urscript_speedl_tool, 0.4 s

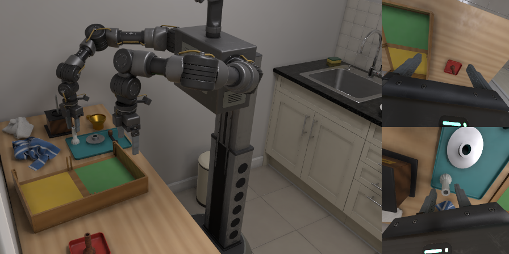R -527 922 1597, 0 100 0, 86 0 -51, 44. L -183 684 1098, 0 100 0, 52 0 -85, 110. Base. Camera 1010, 2 49 87, 100 -5 0

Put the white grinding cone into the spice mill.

speedl(in_tool([-0.001, 0.003, 0.045, 0.01, 0.00, -0.02]), a=5) # right
rq_move(154) # right
speedl(in_tool([0.000, 0.000, 0.000, 0.00, 0.00, 0.00]), a=5) # left
rq_move(0) # left
set_base([0.000, 0.000, 0.000])
